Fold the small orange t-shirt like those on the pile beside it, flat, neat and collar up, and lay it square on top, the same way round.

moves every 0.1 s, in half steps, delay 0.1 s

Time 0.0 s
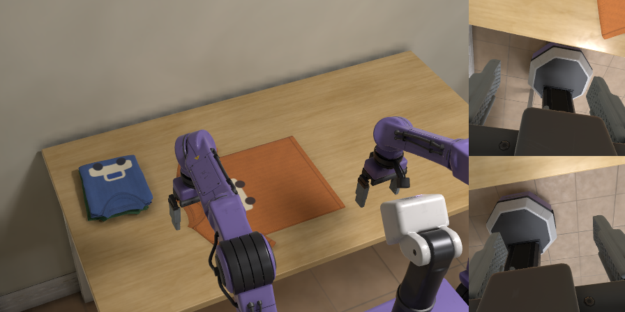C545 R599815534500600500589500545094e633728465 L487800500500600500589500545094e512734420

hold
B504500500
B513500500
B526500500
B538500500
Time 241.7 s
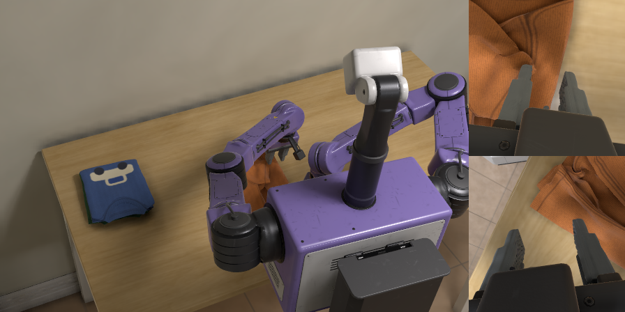C545 R564839537500600500408500539054e637758569 L540858610491597521593500537032e503790527

L497466490498512501507
L494460487497514502500
L489456481497518502505e462490498
L487452475495520503500e458494493
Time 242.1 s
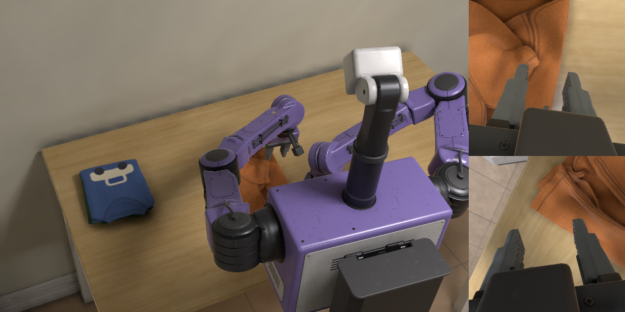C545 R564839537500600500408500539054e637758569 L539852608492598520595502530044e499788527

L485446464495524503507
L478444452492528503500
L470442440491532504506
L466448436491534504500
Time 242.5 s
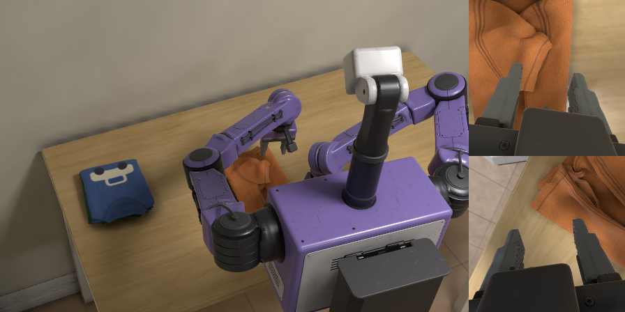C545 R564839537500600500408500539054e637758569 L536843602493598519599504515057e490786525

L466458436492532506505e434488476
L471468442493528505500e444494476
L477476447493526505505
L480482455494522502500
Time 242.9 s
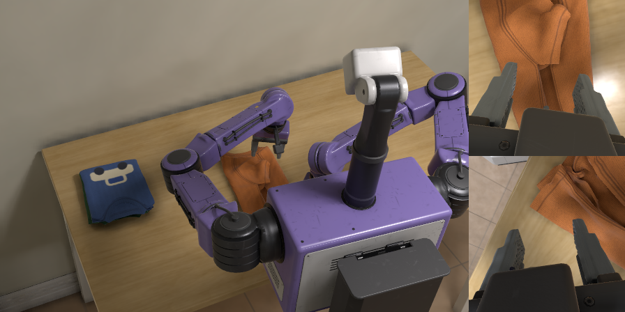C545 R564840537500600500408500539054e637758569 L531836591494598517600507496067e478784521

L483486458494518502500
L485492464496514501500
L488494472497512502500
L493498483
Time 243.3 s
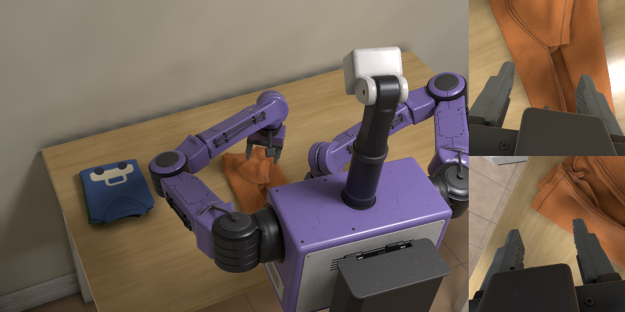C545 R564839537500600500408500539054e637758569 L528833584494599515599508486067e471783518

hold
hold
hold
R500504500500504500500 L496500488500506500500
R500506497500508500500 L494500475499512498500e481510484
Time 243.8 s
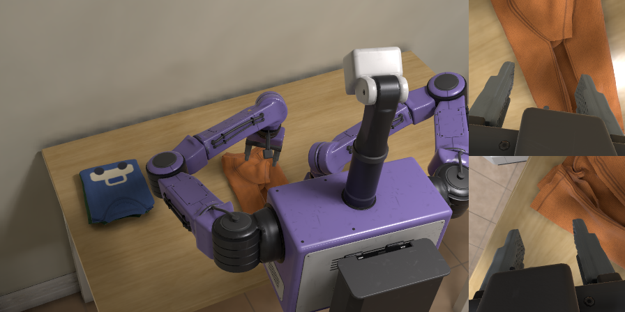C545 R564839537500600500408500539054e637758569 L527833583494599514598508483067e470782517

R500510497500512500500 L489500461497518500500e475512479
R500510497500514500500 L490500455496520501500
R500512497500516500500 L490502451497524502500
R502512499502518499500 L492502447497526502496
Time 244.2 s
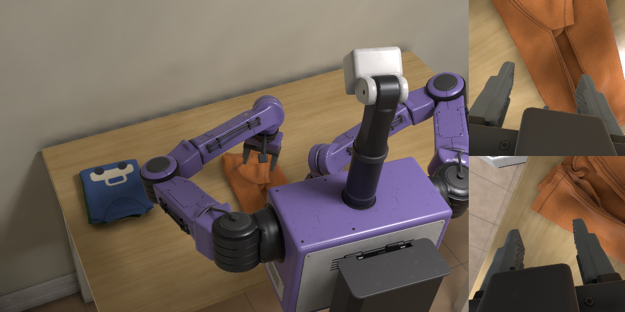C545 R564841537500600500411500545054e637759569 L526833577496599514596508474067e466784514

R503514498503518500500 L493504441495528503500
R503516498501520502500 L494504436494530502500e473506472
R502516496501520502500 L495504435492532503500e476510473
R502516496500522500495e500510503 L499506432494534502495
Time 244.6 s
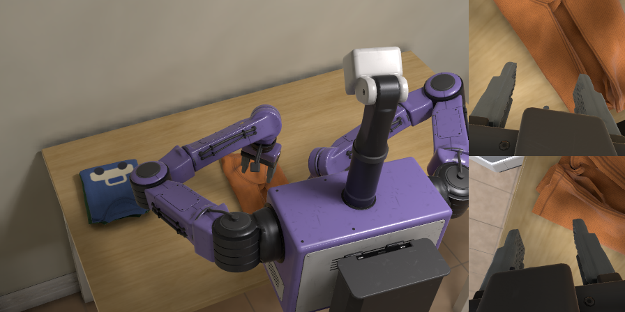C545 R564843536500600501416499554054e636759569 L525834567496599512591509459063e461784509

R502518496500524500500e500512503 L503510429492536503500
R503520498500524500500 L507512427494538502500
R502520496501526502500 L510518421492540503500
R502518499501524502500 L512526420492540503494
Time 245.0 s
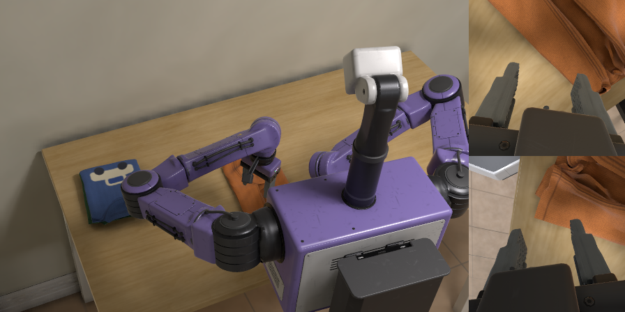C545 R565847536500600500424499565049e635761569 L525835555497599510580508440058e456786504

R502518496501526502500 L514532419492542503500e486524473
R502520496500526500500 L514536424494540502500e490530473
R502520496500526500500 L515538431494536499500e493532473
R502518496500524500500 L515536438496532501496e495526479
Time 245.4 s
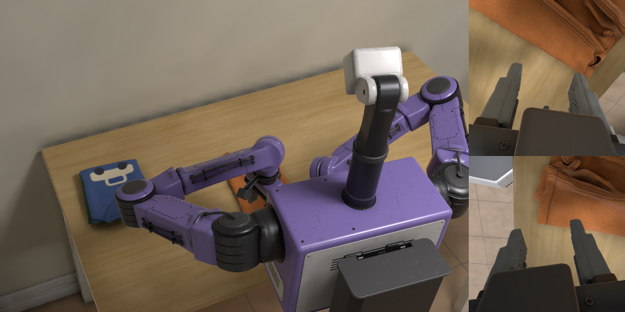C545 R565850535499600501435498576049e635762569 L527840542498600507562507422052e454789499

R503518498501524502500 L515536448496528501500e500526483
R503518498503522500500 L516536454496524501500
R503518498503522500500 L517536461497520500500
R502516499500522500496 L515536465497518500500
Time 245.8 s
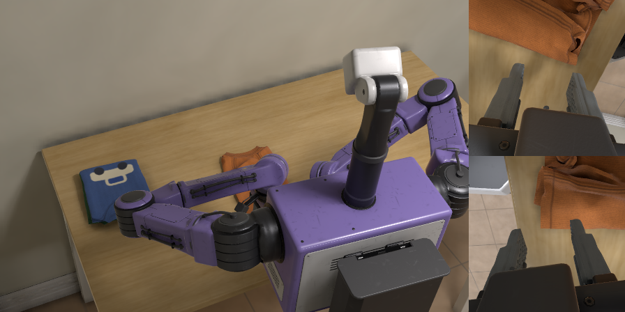C545 R565853535499600502447498585049e634764569 L529846532498600505547505412048e453794496

R500516497500520500500e498514501 L514534471498516501500
R500514497500518500500 L513534474498514501500
R503514498501516502500 L512530479500512500500
R502512499501516502500 L512528482500510500500
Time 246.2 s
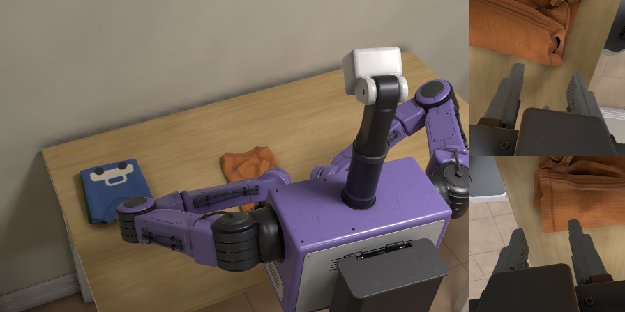C545 R566856534499600502458498591045e633766570 L532853526498600503538504408048e454798495

R503510498500514500500 L510526486500508500500
R500508497500512500500 L509524489500508500500e507518493
R502506499500508500500 Le505514494
L503508498
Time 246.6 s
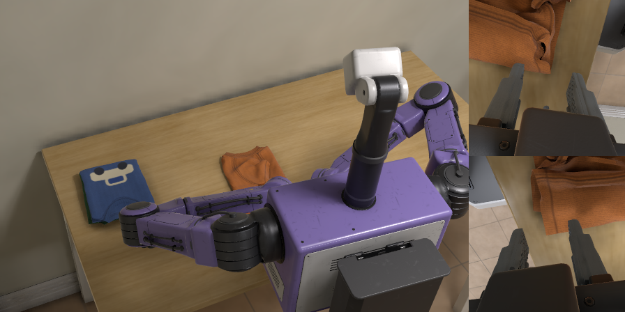C545 R566858534499600503466497594045e632766570 L534857524499600503533504406048e455800494

hold
hold
hold
L500500510497500500490
R503502500 L499500520497500500479
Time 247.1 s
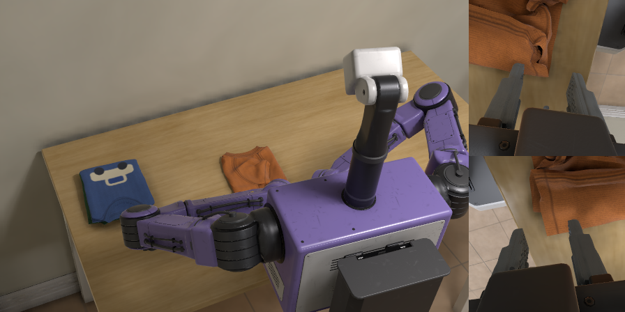C545 R566858534499600503468497595045e632767570 L534858523499600504532504405048e456801493

R507502503 L498500528
R508504504 L498502531499500498490
R510502503 L498502531497500500500
R508504501 L499502530497500500491e507504507
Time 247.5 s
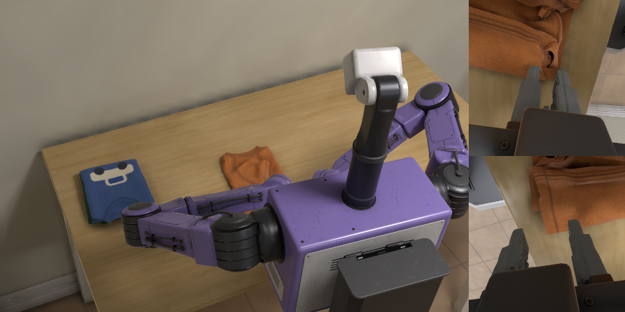C545 R567859534499600503468497595045e633767570 L534859527499600502532502405017e456801495

L499502530497500500500
R506502501 L498504528496500498500
R504502502 L498508521496500498500
L500512510496500498500
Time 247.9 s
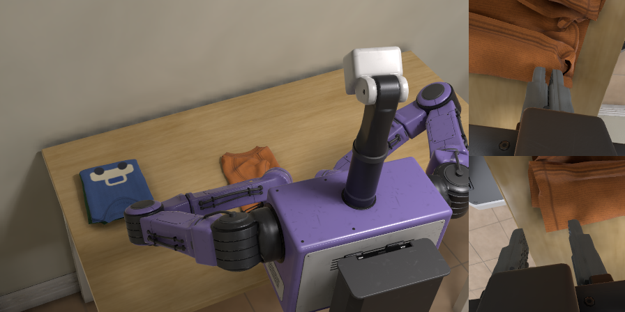C545 R568859534499600503468497595045e634767569 L534859533500600500532500405006e458801497

L500518503493500497500
L500524500492500496500
L500528500490500497500
L500528500490500497500
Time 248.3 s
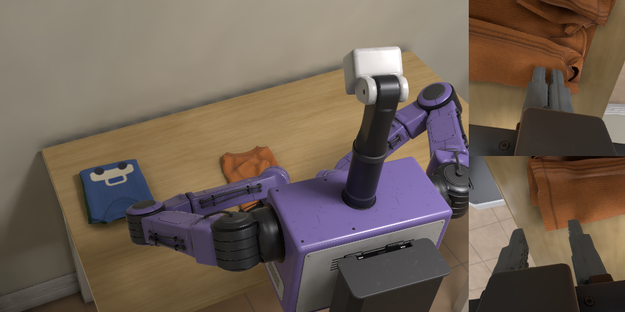C545 R568860535499600503468497595045e635767569 L534862534501600496532496405006e459802497

L500524497490500497500e507514495
L500520497493500497508e505514494
L501512494493500497500
L503504493493500497508
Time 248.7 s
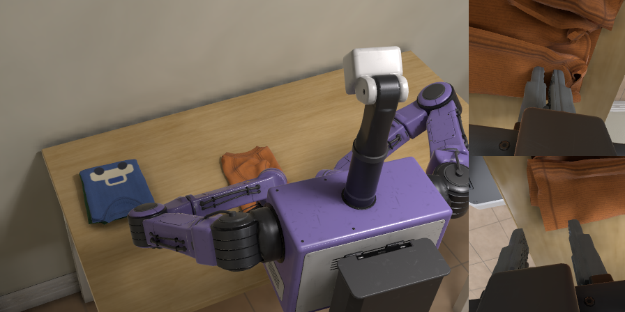C545 R568860535499600503468497595045e635767569 L534866534503599490531490406014e460804497

L503502490
L503502490500500500509
L504502488506500501500
L504504488507500503508
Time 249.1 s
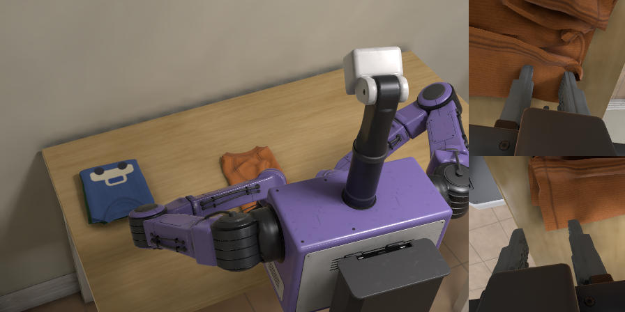C545 R568860535499600503468497595045e635767569 L534866533504599488531488406030e460804497

L505504487507500503500
L505504487505500504508
L504502488504500502500
L504502488504500502508
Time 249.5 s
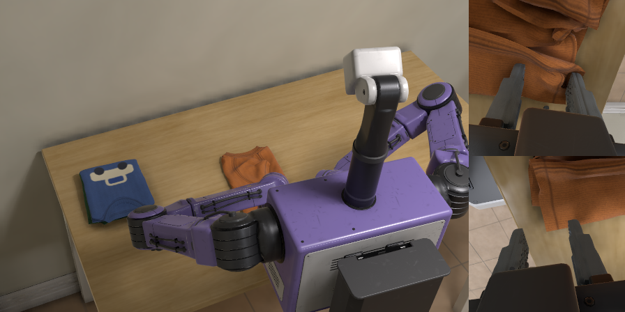C545 R568860535499600503468497595045e635767569 L535867531503600493531492405046e459804496

L504502488
L502502486503500500509
L502502486
L504502488503500500500e499508491
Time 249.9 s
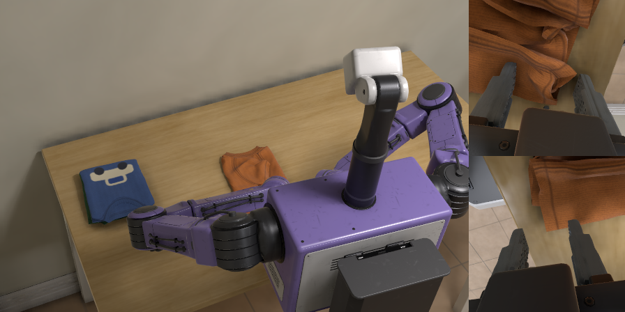C545 R568860535499600503468497595045e635767569 L535867529502600495531495405064e459804495

R499502498 L502496489504500502500
R497506500 L500490490507500503493
R496508498503500500500 L499484491512500504500
R496510498 L499480491515500504500
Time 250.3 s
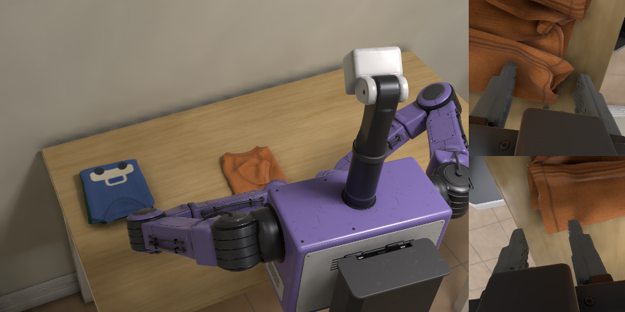C545 R568860535499600503468497595045e634767569 L536866527501600498532498405059e459805494

R496510498 L499480491515500504500
R497510500501500502500 L500482493513500505500
L499490496
hold
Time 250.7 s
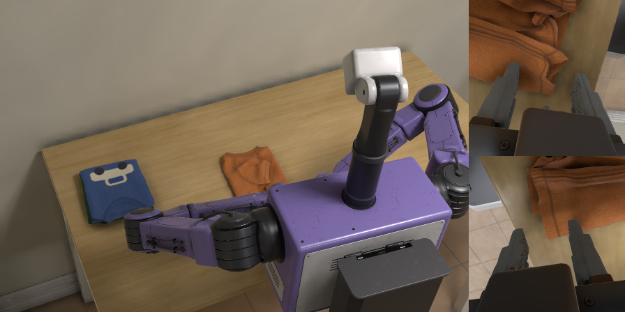C545 R567862534499600504468496595045e633768570 L535863525498600507531507405057e457804494

hold
hold
R497504500 L499504496500500500496
R496510498e494514499 L500508493500500500491
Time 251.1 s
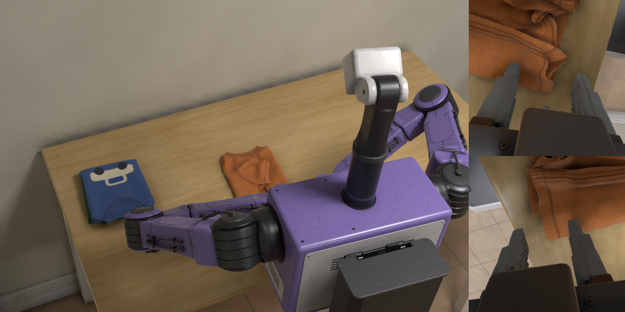C545 R567862534498600504468495595045e633769570 L535862525497600508531508405057e457804494

R496514498 L499512491
R496514498 L499514491497500500500
R497514500 L500514493
R498514501 L499514496e501510492
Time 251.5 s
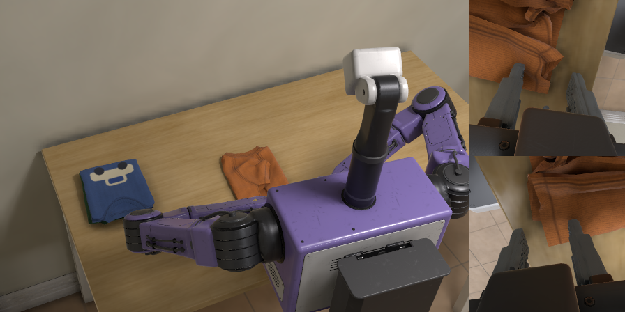C545 R567864534498600504468495595045e632771570 L535864524498600507531508405048e457804493

R500514500 L499514498
R500516500 L500514500
R502516499 L500514500
R500514500502500499494 L500512500500500500494
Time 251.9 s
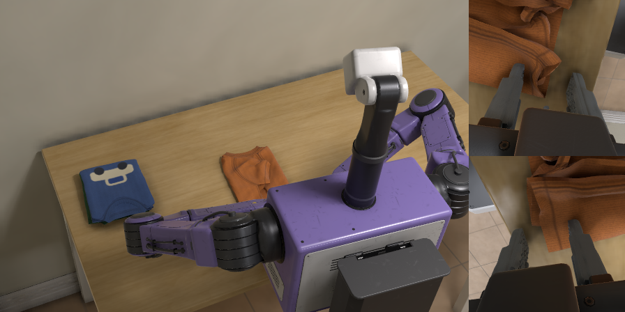C545 R567867534498600504468495595045e631772570 L535867523498600507531507405048e458806492

R500508503 L500508503503498500500
R498506504503500500494 L499504506503498500493
R497506507 L497504507503500500500
R497506507501500502493 L496504508503500500493
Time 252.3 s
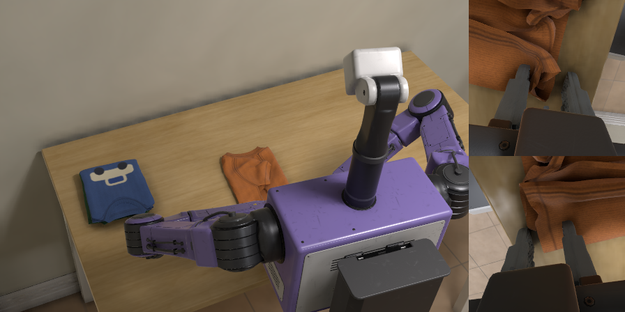C545 R566868535498600506468494595033e631773570 L535868524497600508532509406037e458806492

R497504510503500500500 L495504511504500502500
R499504508503500500495 L495504511504500502494
R497506510503500500500 L495504511507500503500
R497506510503500500494 L497504510507500503494
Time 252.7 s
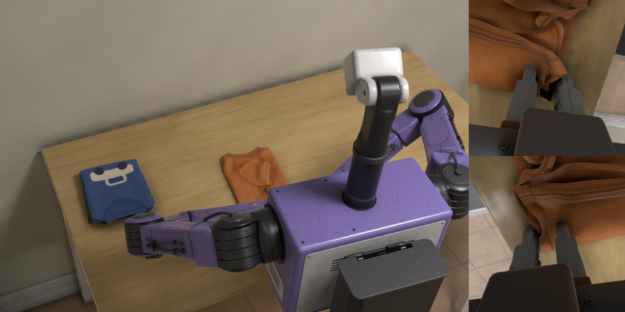C545 R566868536497600508468492594021e631773570 L535868525497599511532511406023e458806492

R498506511506502501500 L495504511510500503500
R497506510508502501495 L495504511510500503494
R498504511511500502500e497508500 L495504511511500505500e503508493
R497504510512500504496 L495504511511500505496
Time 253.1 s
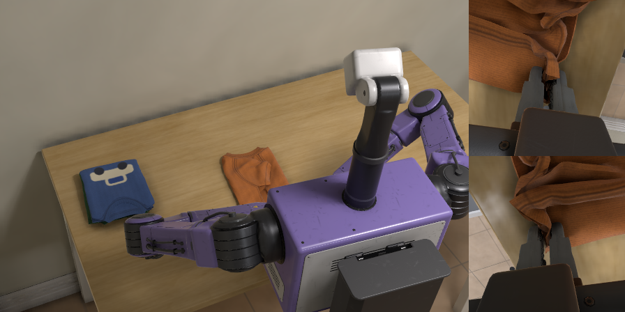C545 R565868537496599511469488594011e630772570 L534868526495598517531517407012e458806492

R498504511515500504500 L495504511510500503500
R500506510515500504500 L495502511
hold
R499506506506500501500
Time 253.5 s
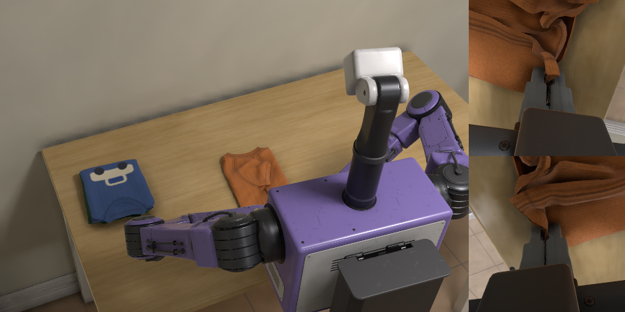C545 R565868538493598520469479593006e629773570 L534868528493598521531522408008e458807491

R499506506503500500496
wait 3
L501502504
hold
hold
L500502503
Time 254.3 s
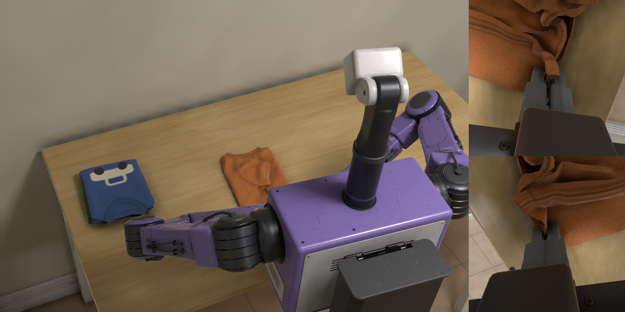C545 R565868538493597521469478592003e629773570 L534868528493597521531522408008e458807491

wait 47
R499496506503500500500 L500496503504500502500
R500488507508500501500 L498488504508500504500
R499478506512500504500 L499478506511500505500
R499470506513500505500 L499472506512500504500
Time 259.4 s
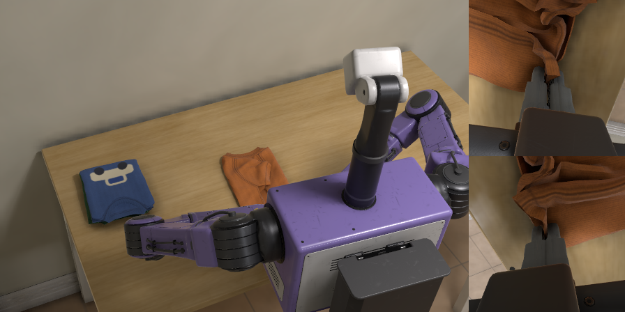C545 R565867539492597522469476592003e629773570 L534867529493597523531524408007e458807491

R497464507512500504500 L497464507512500504495
R497460510512500504500 L496460508512500504500e498494504
R495452513510500503500 L495452513511500505500e499492508
R493444517510500503500 L493444517508500504500e498486511
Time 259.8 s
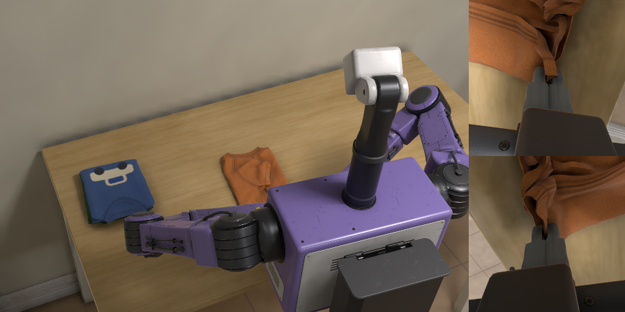C545 R565861540490595530469468590003e628769570 L533861530490595530530532410005e457805492

R490434524e516458498 L493434525507500503500e497476517
R489430530506500501500e522454497 L490430531507500503500e495470521
R488430535e527456493 L488430535504500502500e495466523
R486434539 L486434539500500500500e493464522
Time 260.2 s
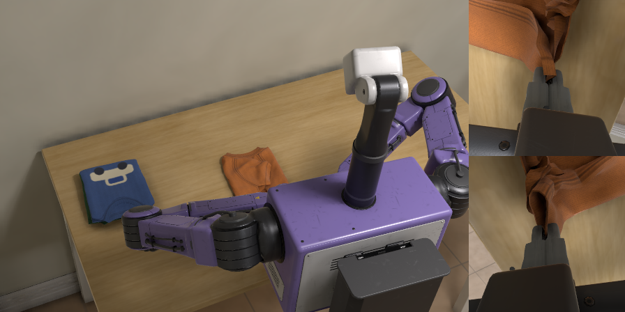C545 R563850544488593534470464588003e631762570 L532850533489593534530536412005e457802494

R486440542494500499500 L486440542493500497500e494464519
R484448543488500496500 L484448543488500496500e496464518
R484454543484502494500 L484454543485500496500e497468517
R485460540484500494500 L486460542484500494500
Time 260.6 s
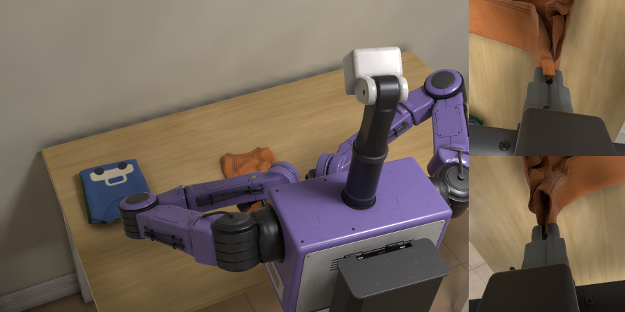C545 R561840551489594532470466589003e636756568 L529840540490594532530533411005e455795498

R487466536484500494500 L488466538484500494500
R487472534485500496500 L487470534485500493500
R490476531487500495500 L489476530487500495500
R491480529487500495500 L490482527487500495500
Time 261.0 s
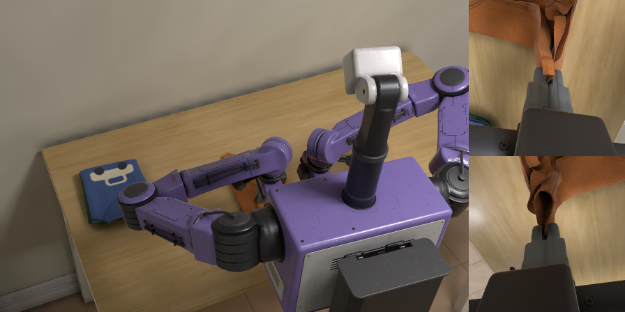C545 R559833557492597522469477592003e639753567 L527833547493597522531524408005e455790501

R492484523487500495500 L492486523488500496500
R492490520488500496500 L492488520489500495500e507494510
R495494513 L496492512493500497500e505500507
hold
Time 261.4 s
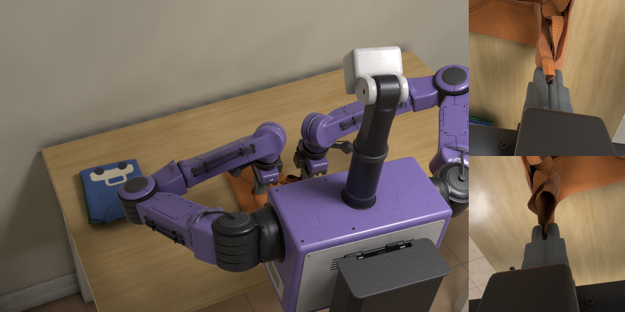C545 R557830562495599514468485594003e639752567 L525830552495599515531516406005e456788502

hold
hold
hold
hold
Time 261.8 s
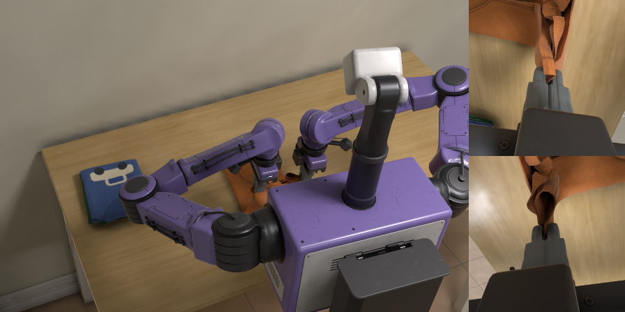C545 R557830563495599513468486594003e639752567 L525830552496599514531514406005e456788503

hold
B502500500
B512500500
B527500500
L497504507497500500500 B542500500
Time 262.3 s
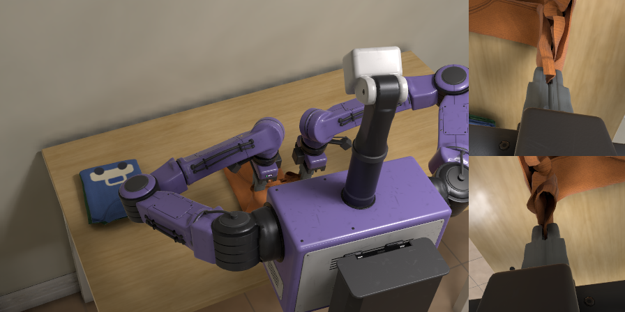C545 R556829565495599514468485594003e639752569 L525829554496599514531515406005e455788504

B552500500
L497504510 B558500500
B558500499
B552500499
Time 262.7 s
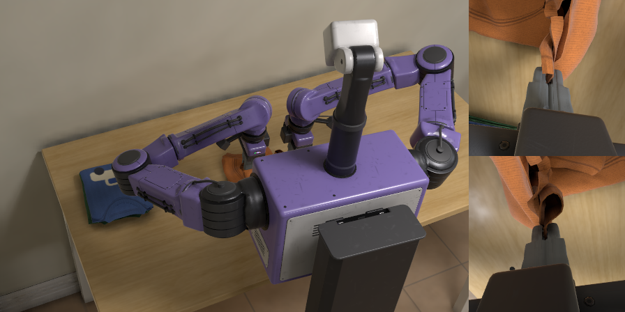C545 R549830587495599513468486594003e632752588 L517830577496599513531513406005e449788524

R501496494500500500500 B542500500
B528500500
B513500500
hold
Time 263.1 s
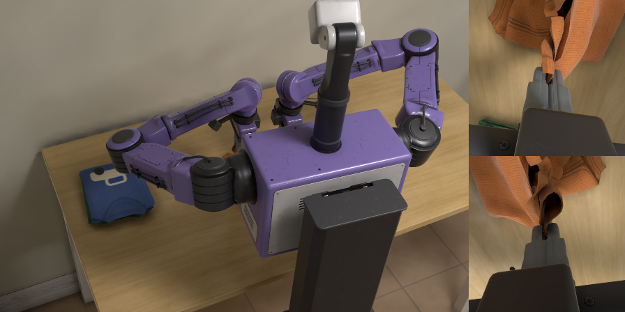C545 R543830602496599512468487594003e626752605 L512830592496599512531513406005e443788541

hold
hold
R500502503
hold
